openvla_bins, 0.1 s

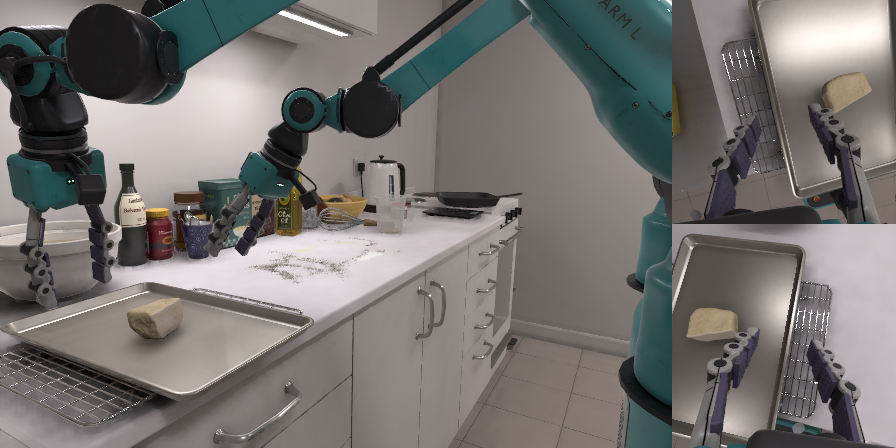R -177 34 809, -52 82 26, 49 3 87, 60. L -320 68 591, -10 90 42, 49 -32 81, 60. Camera 308, 1 -98 -17

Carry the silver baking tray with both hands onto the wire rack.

done
